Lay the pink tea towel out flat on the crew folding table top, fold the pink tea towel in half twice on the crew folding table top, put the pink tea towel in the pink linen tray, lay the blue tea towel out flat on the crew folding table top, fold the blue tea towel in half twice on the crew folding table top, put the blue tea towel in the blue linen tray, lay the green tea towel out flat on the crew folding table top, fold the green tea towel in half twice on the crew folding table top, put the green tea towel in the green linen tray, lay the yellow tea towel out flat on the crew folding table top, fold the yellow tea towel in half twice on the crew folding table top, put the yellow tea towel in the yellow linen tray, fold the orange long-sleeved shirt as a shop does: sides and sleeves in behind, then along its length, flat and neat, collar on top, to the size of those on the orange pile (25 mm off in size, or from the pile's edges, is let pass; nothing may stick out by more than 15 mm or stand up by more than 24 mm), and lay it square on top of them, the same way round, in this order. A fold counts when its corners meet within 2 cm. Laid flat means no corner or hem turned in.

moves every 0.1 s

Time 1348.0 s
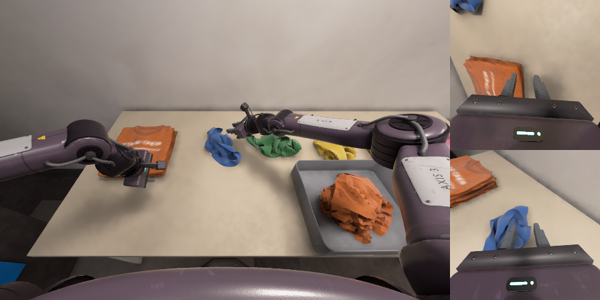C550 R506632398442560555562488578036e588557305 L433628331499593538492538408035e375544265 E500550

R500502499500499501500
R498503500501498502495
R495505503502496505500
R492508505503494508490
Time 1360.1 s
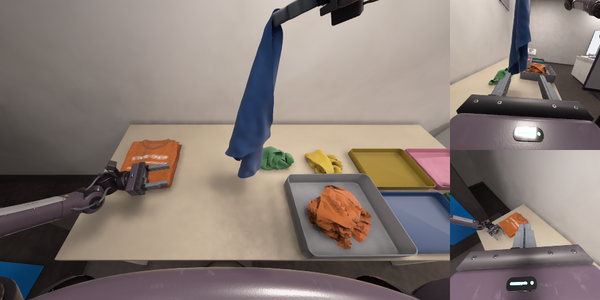C550 R524517348429549550557500582002e620522266 L449624329599495515515500401059e375568260 E500550

hold
hold
hold
hold
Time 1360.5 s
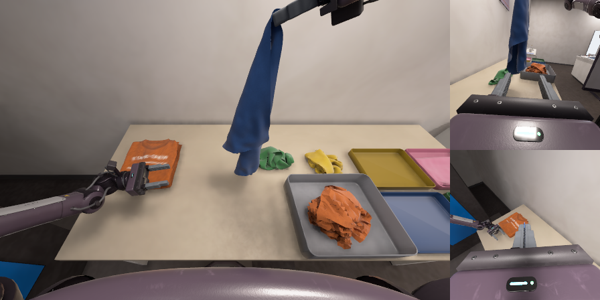C550 R524516348429549550557500582002e620522266 L449624329599495515515500401059e375568260 E500550

hold
hold
hold
hold
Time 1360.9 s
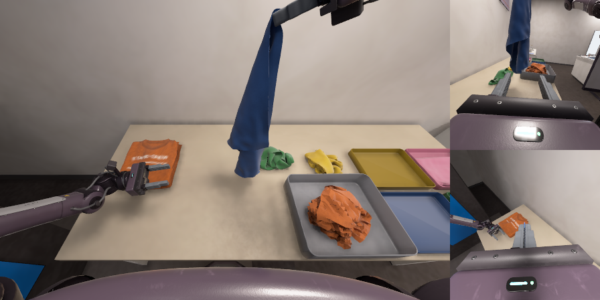C550 R524516348429549550557500582002e620522266 L449624329599495515515500401059e375568260 E500550

hold
hold
hold
hold
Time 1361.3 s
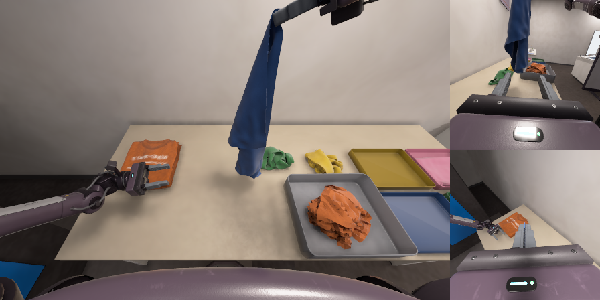C550 R524516348429549550557500582002e620522266 L449624329599495515515500401059e375568260 E500550

hold
hold
hold
hold
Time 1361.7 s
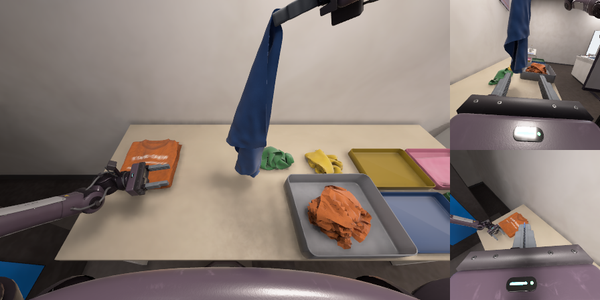C550 R524516348429549550557500582002e620522266 L449624329599495515515500401059e375568260 E500550

hold
hold
hold
hold
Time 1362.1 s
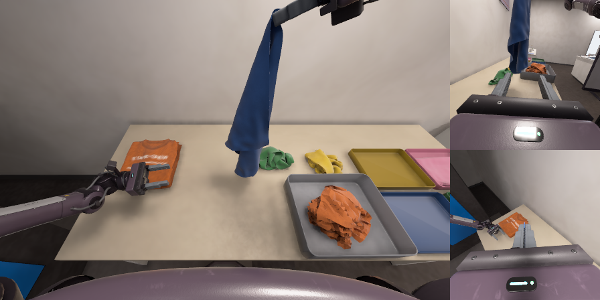C550 R524516348429549550557500582002e620522266 L449624329599495515515500401059e375568260 E500550

hold
hold
hold
hold
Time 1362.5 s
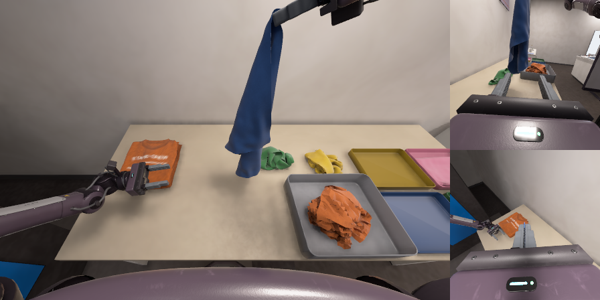C550 R524516348429549550557500582002e620522266 L449624329599495515515500401059e375568260 E500550

hold
hold
hold
hold
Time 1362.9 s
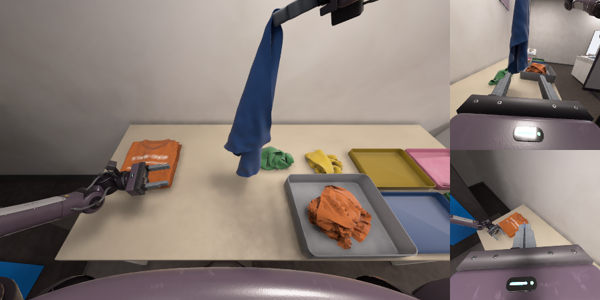C550 R524517348429549550557500582002e620522266 L449624329599495515515500401059e375568260 E500550

hold
hold
hold
hold
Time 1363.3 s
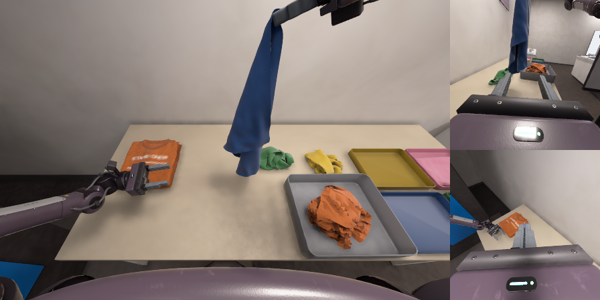C550 R524516348429549550557500582002e620522266 L449624329599495515515500401059e375568260 E500550

hold
hold
hold
hold
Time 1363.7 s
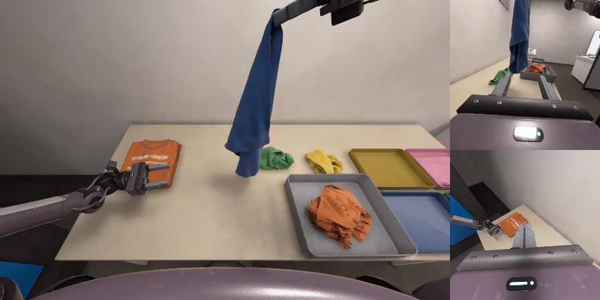C550 R524516348429549550557500582002e620522266 L449624329599495515515500401059e375568260 E500550

hold
hold
hold
hold
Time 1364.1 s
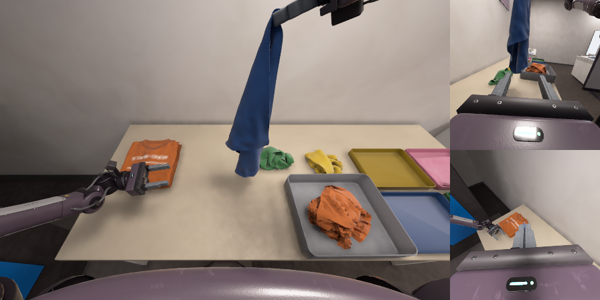C550 R524516348429549550557500582002e620522266 L449624329599495515515500401059e375568260 E500550

hold
hold
hold
hold
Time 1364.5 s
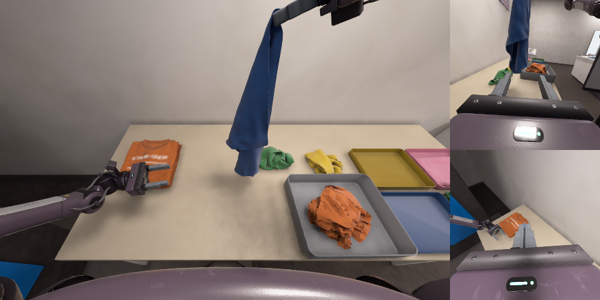C550 R524516348429549550557500582002e620522266 L449624329599495515515500401059e375568260 E500550

hold
hold
hold
hold
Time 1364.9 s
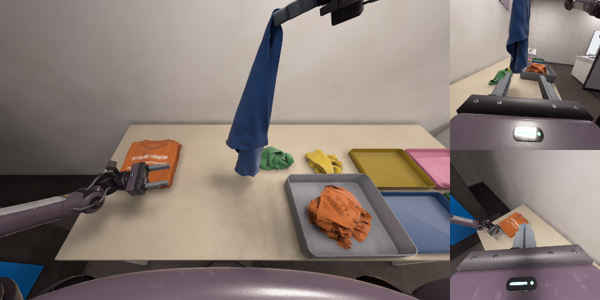C550 R524516348429549550557500582002e620522266 L449624329599495515515500401059e375568260 E500550

hold
hold
hold
hold
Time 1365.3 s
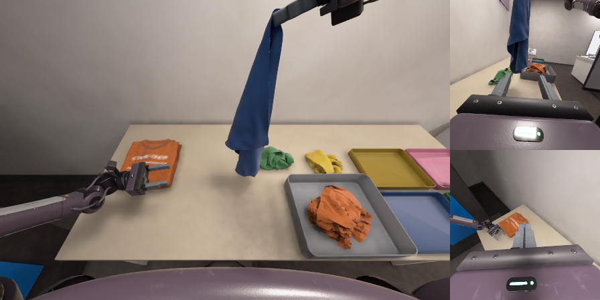C550 R524516348429549550557500582002e620522266 L449624329599495515515500401059e375568260 E500550

hold
hold
hold
hold
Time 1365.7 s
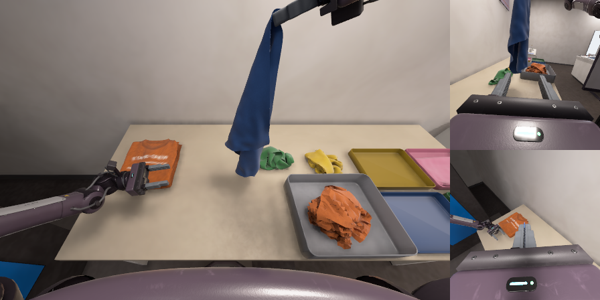C550 R524516348429549550557500582002e620522266 L449624329599495515515500401059e375568260 E500550

hold
hold
hold
hold
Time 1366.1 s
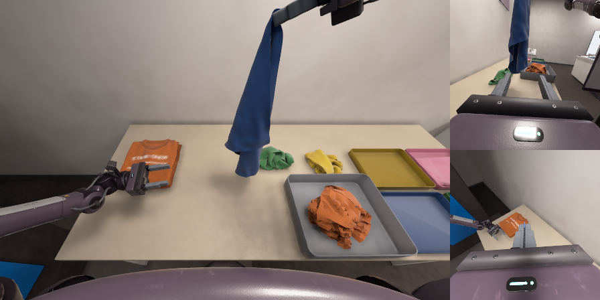C550 R524516348429549550557500582002e620522266 L449624329599495515515500401059e375568260 E500550

hold
hold
R501500498498501501500
R501500497496503503500
R501500497493505505500
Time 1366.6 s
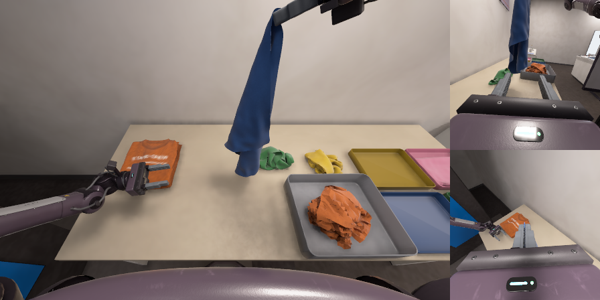C550 R524516347429549550560505580002e620522266 L449624329599495515515500401059e375568260 E500550

R501501498490507507500
R501501498488508509500
R501500498487509509500
R502500498487509509500
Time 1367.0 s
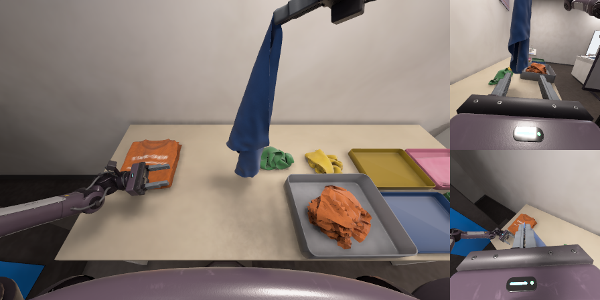C550 R524516347429549550567527569002e620523267 L449624329599495515515500401059e375568260 E500550

R501500498488509509500
R501500498488509509500
R502500497487509509500e498496500
R502500497487509509500
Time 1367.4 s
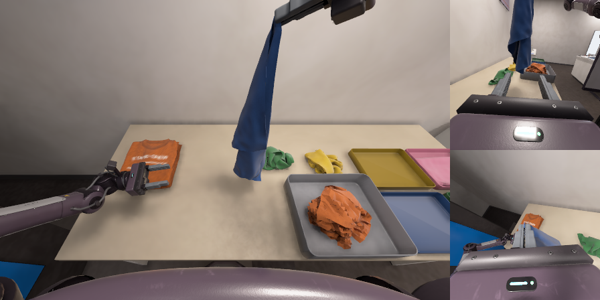C550 R524516347429549550570546554002e620523267 L449624329599495515515500401059e375568260 E500550

R501499497488509509500
R501500498487509509500
R501500498487509509500
R501500498487509509500
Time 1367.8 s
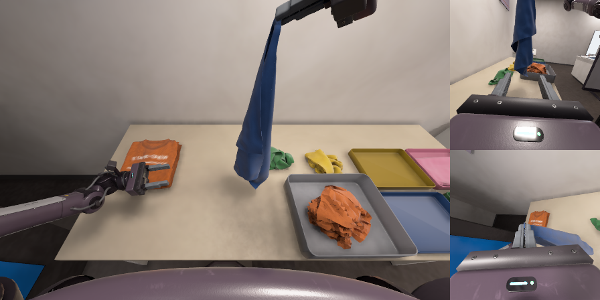C550 R524515347429549550569565534002e620523267 L449624329599495515515500401059e375568260 E500550

R501500498487509509500
R501500498488509509500
R502500497488509509500
R502500497487509509500
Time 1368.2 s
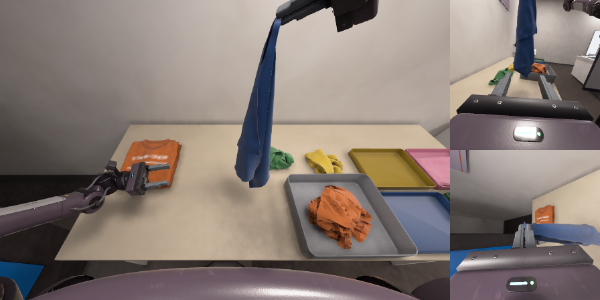C550 R525515346429549550561579508002e620524268 L449624329599495515515500401059e375568260 E500550

R501500498487509509500
R500501499487509509500
R500501499487509509500
R500501499488509509500
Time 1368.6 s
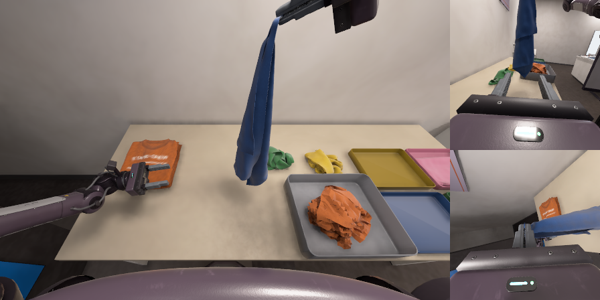C550 R524515347429550550549586484002e620524269 L449624329599495515515500401059e375568260 E500550

R501501498488509509500
R501501498487509510500
R501500498487509510500
R501500498487509509500e498497501
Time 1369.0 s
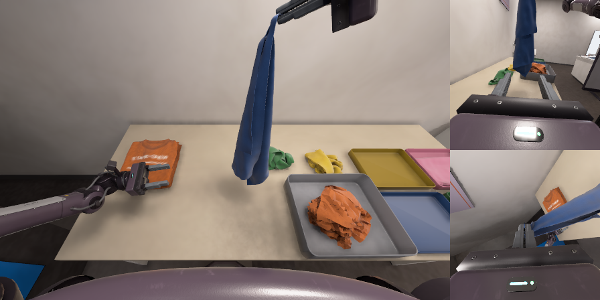C550 R525515347429549550532586461002e620526270 L449624329599495515515500401059e375568260 E500550

R501501498487508509500
R501501498487508509500
R501500499488509509500
R500501499488509509500
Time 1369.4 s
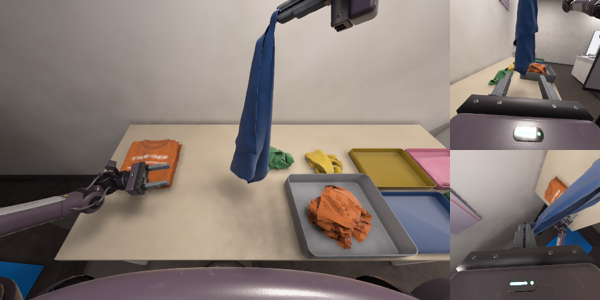C550 R525515347429549550515580442002e620525270 L449624329599495515515500401059e375568260 E500550

R500501498487509509500
R501500498487509509500
R501500498489508508500
R501501498492505506500
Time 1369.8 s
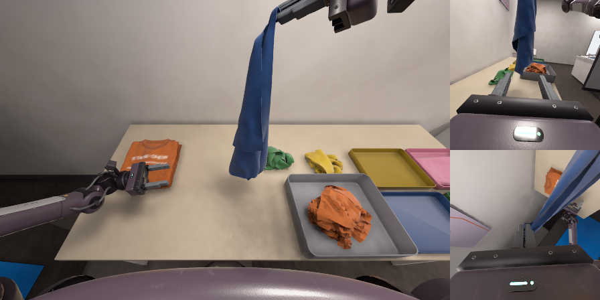C550 R525515346429549550497569428002e620526270 L449624329599495515515500401059e375568260 E500550

R501501499495503503500
R501501499498502502500
hold
R501501498500500500500
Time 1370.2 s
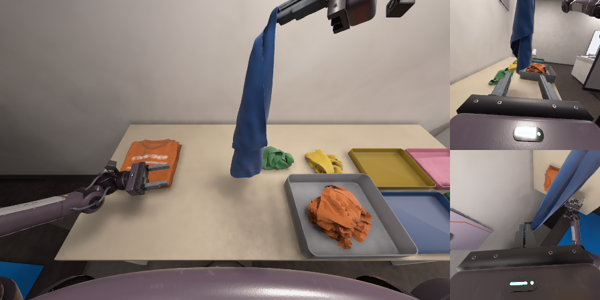C550 R525515347429549550494567426002e620526271 L449624329599495515515500401059e375568260 E500550

R501500498
hold
hold
hold
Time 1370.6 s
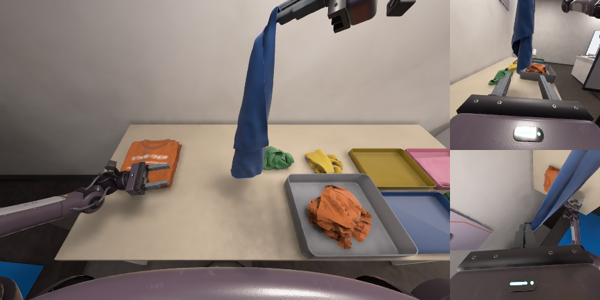C550 R525515347429550550494566425002e620526271 L449624329599495515515500401059e375568260 E500550

hold
R501501498
hold
hold
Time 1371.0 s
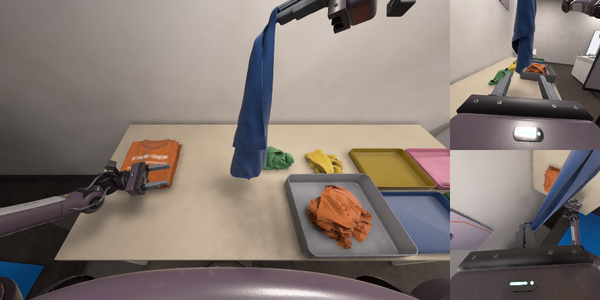C550 R525515346429550550494566426002e620526271 L449624329599495515515500401059e375568260 E500550

hold
hold
hold
hold
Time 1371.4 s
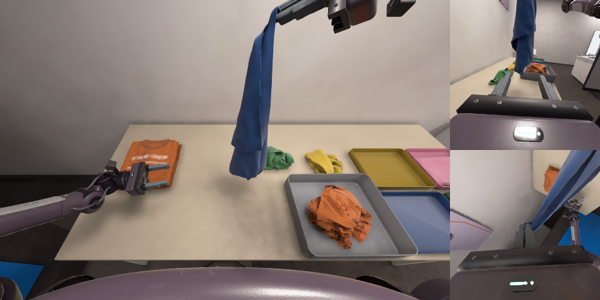C550 R525515347429550550494566426002e620526271 L449624329599495515515500401059e375568260 E500550

R500501498
hold
hold
hold
hold
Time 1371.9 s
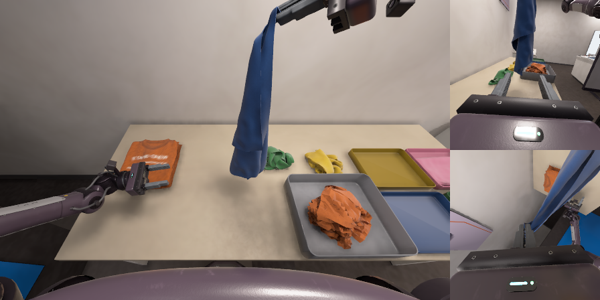C550 R524515346429550550494566426002e620526271 L449624329599495515515500401059e375568260 E500550

hold
hold
hold
hold
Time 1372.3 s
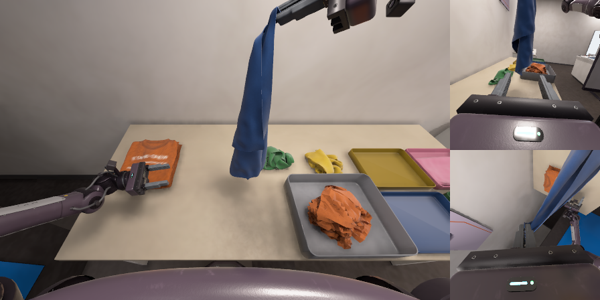C550 R524515346429550550494566426002e620526271 L449624329599495515515500401059e375568260 E500550

hold
hold
hold
hold
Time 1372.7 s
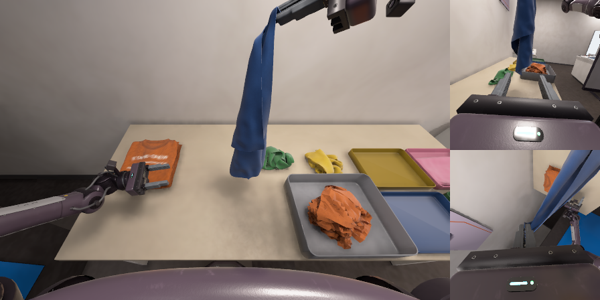C550 R524515346429550550494566426002e620526271 L449624329599495515515500401059e375568260 E500550

hold
hold
R501501498501498500500
R501500497502496500500
R501500495504492500500
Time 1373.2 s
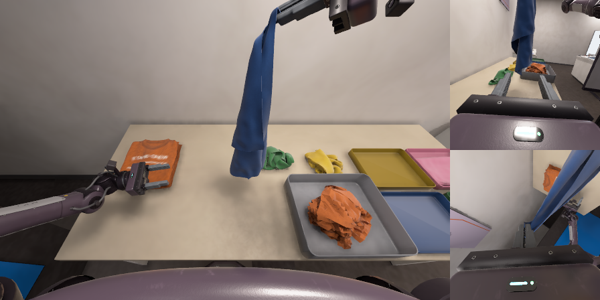C550 R524515346427549548498568427002e620527271 L449624329599495515515500401059e375568260 E500550

R501500493506488499500
R501501493507485498500
R501501492508484498500
R501501492508484499500e500499500
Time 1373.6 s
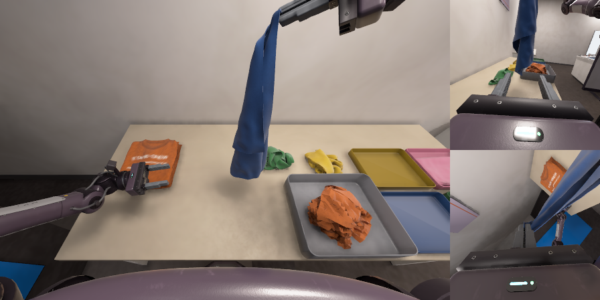C550 R525515343419546535515576436002e621529270 L449624329599495515515500401059e375568260 E500550

R501500492507484499500
R500500491508484498500
R500501492508484498500
R500501492508484499500
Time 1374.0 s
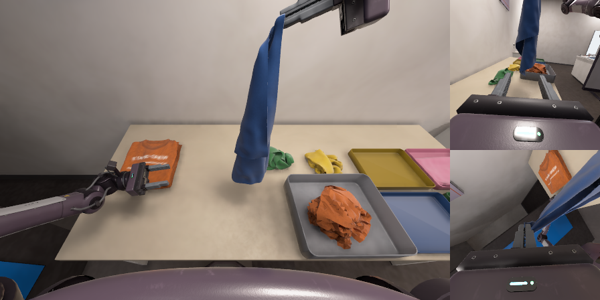C550 R525515340413545520531582451002e621529271 L449624329599495515515500401059e375568260 E500550

R501501492507484499500
R501502492507484498500
R501502491508484498500
R501501491508485498500
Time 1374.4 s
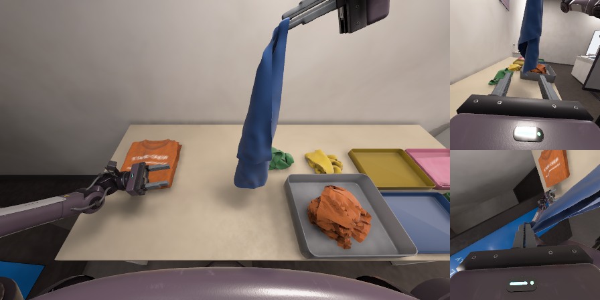C550 R525516337411546504543585470002e619527273 L449624329599495515515500401059e375568260 E500550

R502501491508485498500
R502502491508484498500
R502502491507484498500
R501501492507484500500
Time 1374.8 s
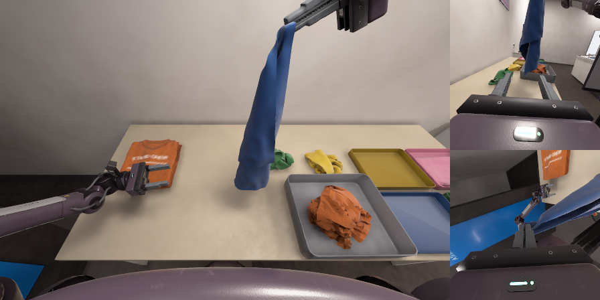C550 R526516334413548488549586491002e615521275 L449624329599495515515500401059e375568260 E500550

R501501491508484501500
R500501491507484502500
R500500491507484503500 L501500499
R500501491507484504500
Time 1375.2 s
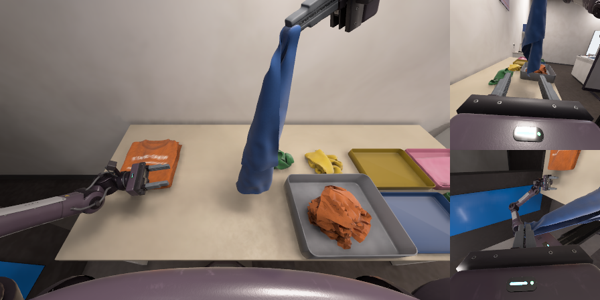C550 R526516331416547473546588512002e611515276 L449624329599495515515500401059e375568260 E500550

R501501491507484505500
R501501491506484504500
R501501492506484504500
R500501491507484504500
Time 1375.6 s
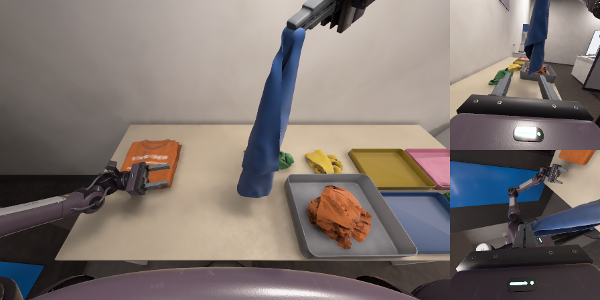C550 R526516328422545457535589531002e606509276 L449624329599495515515500401059e375568260 E500550

R501501491507485505500
R502501492507485505500
R502502492506484504500
R502501491506484504500
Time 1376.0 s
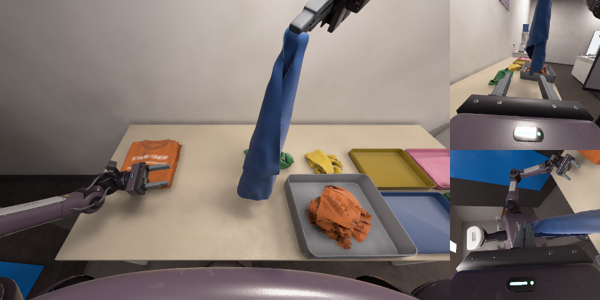C550 R526516325431546444520586546002e602506277 L449624329599495515515500401059e375568260 E500550

R502501491507484504500
R502502492507484504500
R502502492506485504500
R502502492506485504500e491501509
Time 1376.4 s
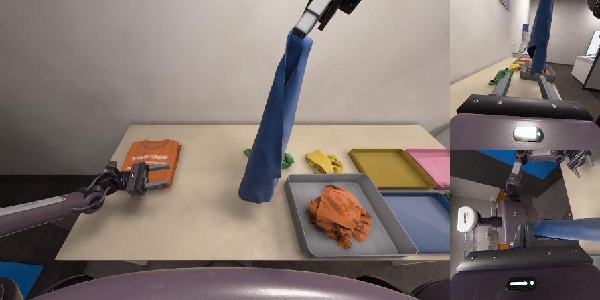C550 R527516323441548435504583556002e598504279 L449624329599495515515500401059e375568260 E500550

R503502493506486504500e494504509
R502501495504490503500e496505508
R502500496502494502500e498505507
Re498504505
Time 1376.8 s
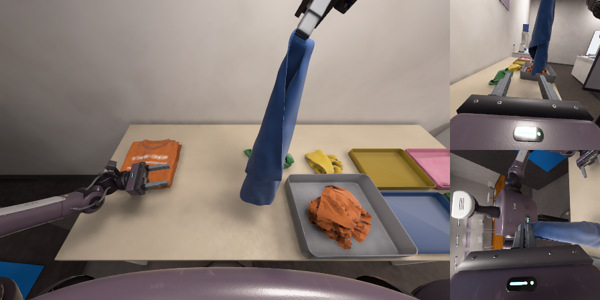C550 R527516321450550429491579561002e598505281 L449624329599495515515500401059e375568260 E500550

hold
R501501498
hold
R501501499501500501500
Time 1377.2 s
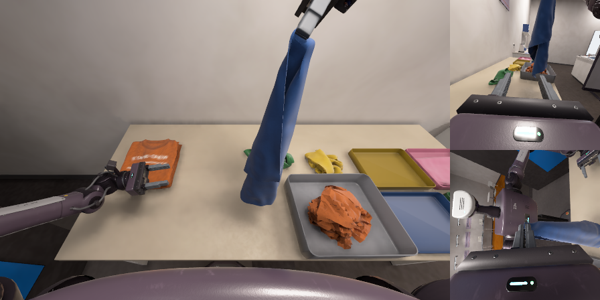C550 R527516321450550429491579561002e598506282 L449624329599495515515500401059e375568260 E500550

hold
R502501498500500500500
hold
R501501498
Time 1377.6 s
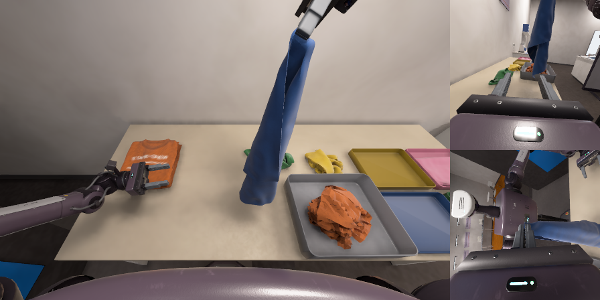C550 R527516321450550429491578561002e598506282 L449624329599495515515500401059e375568260 E500550

hold
hold
hold
hold
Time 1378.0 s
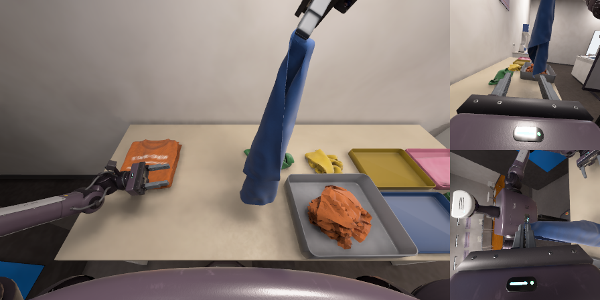C550 R527516321450550429491578561002e598506282 L449624329599495515515500401059e375568260 E500550

hold
hold
hold
hold
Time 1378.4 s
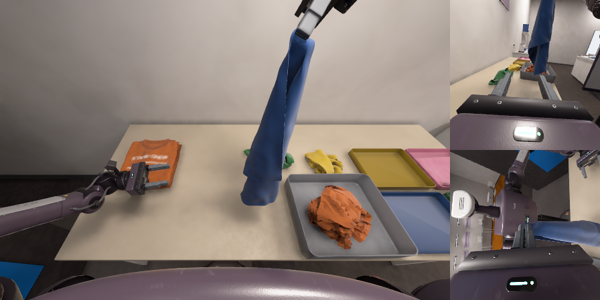C550 R527516321450550429491578561002e598506282 L449624329599495515515500401059e375568260 E500550

hold
hold
hold
hold
